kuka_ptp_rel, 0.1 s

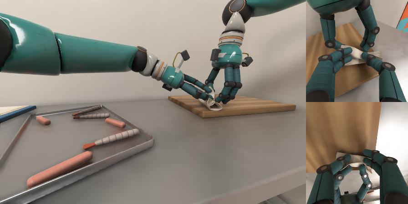R joints 131 96 -107 110 110 -72 -138, 473 -329 898, 3 14 -99, -99 12 -1, 29, tips 0 -24 146, 12 23 147, -12 22 147. L joints 104 9 -59 50 124 -58 8, 484 -299 904, -33 -83 -45, -86 46 -22, 22, tips 0 19 146, 12 -19 146, -12 -20 146. Torso joints 382. Base. Head -18 12. Camera 184 -29 959, 93 -30 -21, -31 -95 0

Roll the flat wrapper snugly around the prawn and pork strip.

R: PTP_REL {A1 -0.03, A2 -0.36, A3 0.08, A4 -0.26, A5 0.09, A6 0.01, A7 0.08}
R: GRIP(29.6)
L: PTP_REL {A1 0.01, A2 -0.02, A3 0.01, A4 -0.07, A5 0.01, A6 -0.03, A7 -0.04}
L: GRIP(22.1)
